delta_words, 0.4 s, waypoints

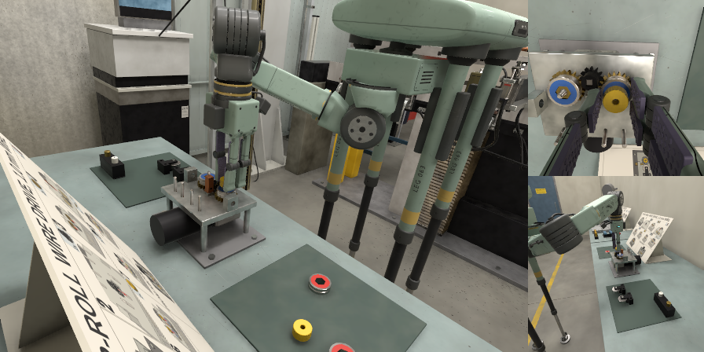R -44 263 544, -1 100 0, 70 1 -72, 31. Base. Camera 390, 4 43 90, 100 -9 0

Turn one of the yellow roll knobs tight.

R right 0 ccw 3 close 18 B500500500
